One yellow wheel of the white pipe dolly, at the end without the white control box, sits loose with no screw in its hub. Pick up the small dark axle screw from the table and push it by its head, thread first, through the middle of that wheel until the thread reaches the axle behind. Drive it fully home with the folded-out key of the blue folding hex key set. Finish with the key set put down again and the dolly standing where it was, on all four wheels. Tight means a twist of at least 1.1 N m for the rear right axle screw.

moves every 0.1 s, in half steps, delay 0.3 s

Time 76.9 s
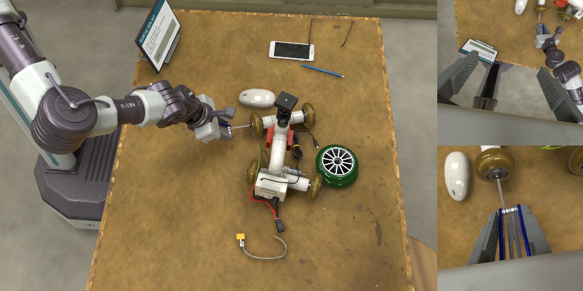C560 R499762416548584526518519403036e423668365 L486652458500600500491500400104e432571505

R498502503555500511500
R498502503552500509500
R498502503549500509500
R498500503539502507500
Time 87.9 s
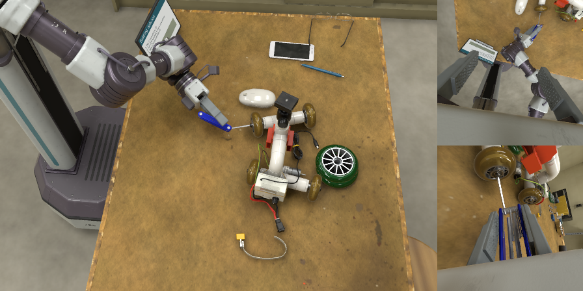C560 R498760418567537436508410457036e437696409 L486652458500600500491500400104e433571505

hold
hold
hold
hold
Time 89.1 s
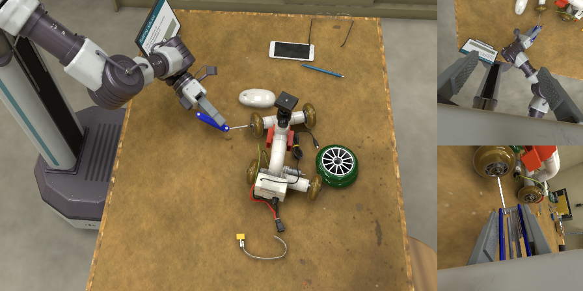C560 R497760418567537436508410457036e436697409 L486652458500600500491500400104e432571505

R503496502
R503498502
hold
R502496504
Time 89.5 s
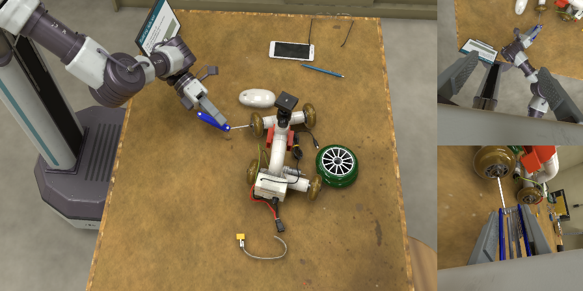C560 R498760418567536435508409458036e436696410 L486652458500600500491500400104e432571505

R501496503
hold
hold
R499498502506498502500
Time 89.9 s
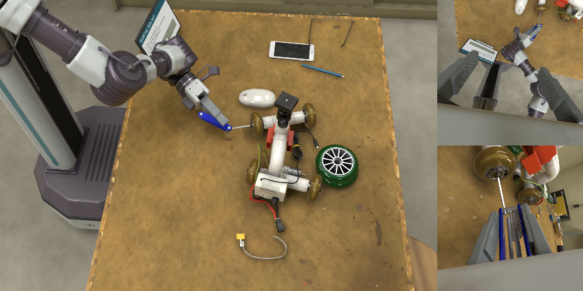C560 R499760418567536435507409458036e437696411 L486652458500600500491500400104e432571505

R500498500515498503500
R500498500528500505500
R501498498539502507500
R501498498547500510500
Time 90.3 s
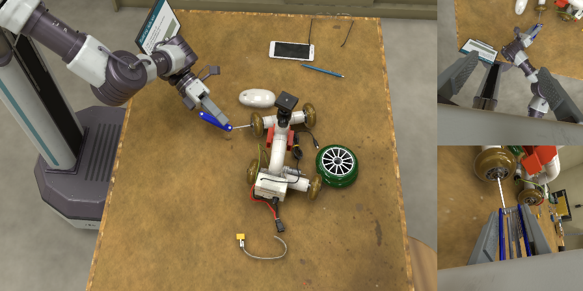C560 R499760418567538436508411456036e438695410 L486652458500600500491500400104e432571505

R499498497551500510500
R498498496553500512500
R497500498553500512500
R497500501554500510500
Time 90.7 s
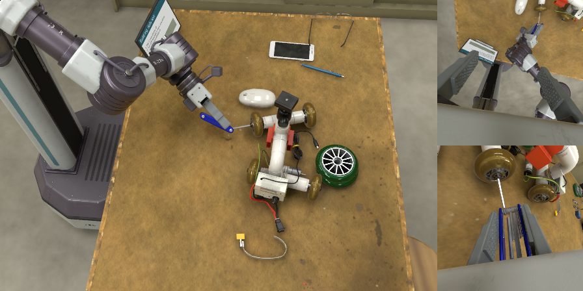C560 R500761417565557450513427433036e439688400 L486652458500600500491500400104e433571505

R497500501554500510500
R497500501554500510500
R498500499554500510500
R500500500554500510500
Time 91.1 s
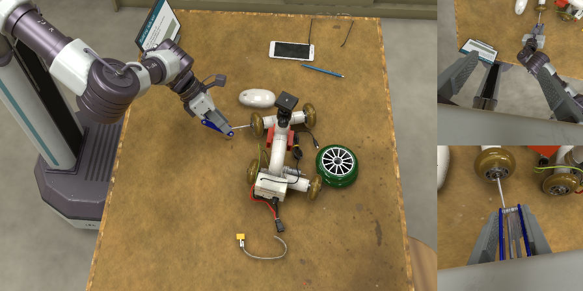C560 R500761417560576474516457411036e440672385 L486652458500600500491500400104e432571505

R500500500554500510500
R499500502555500508500
R499500502553500507500
R499500502552500509500
